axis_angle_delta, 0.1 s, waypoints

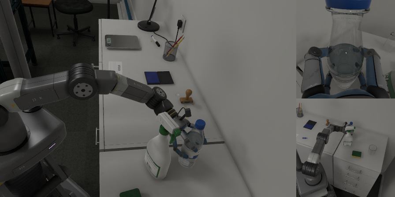R 565 362 103, 92 -19 -33, -37 -67 -64, 66, tips 0 -38 121, 30 0 121, 0 41 122, -49 0 124. Camera 635 -148 723, -37 65 -66, 81 58 12

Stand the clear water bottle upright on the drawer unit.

position: 0.0 0.0 -0.4; rotation: 0.65 0.69 0.32 0.1; gripper: 5.1; thumb: 0.0 2.1 -0.5; index: -3.4 0.2 -1.9; middle: -0.2 -4.3 -1.9; ring: 4.6 0.4 -1.6
